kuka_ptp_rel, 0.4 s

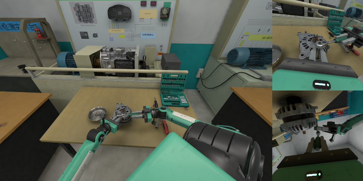R joints -23 50 4 105 -36 43 79, 480 -358 151, 63 78 -6, -78 63 1, 21. L joints 33 0 -62 83 -134 27 -17, 544 -278 131, 32 -90 -30, -94 -34 0, 12. Torso joints 681. Camera 118 -61 734, 59 -52 -62, -67 -75 0

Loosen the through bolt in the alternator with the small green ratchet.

R: PTP_REL {A1 -11.06, A2 -13.78, A3 -0.89, A4 17.67, A5 -6.95, A6 -35.02, A7 -5.12}
R: GRIP(0.0)
L: PTP_REL {A1 0.09, A2 -0.01, A3 -0.02, A4 -0.12, A5 0.16, A6 -0.01, A7 -0.06}
L: GRIP(10.1)
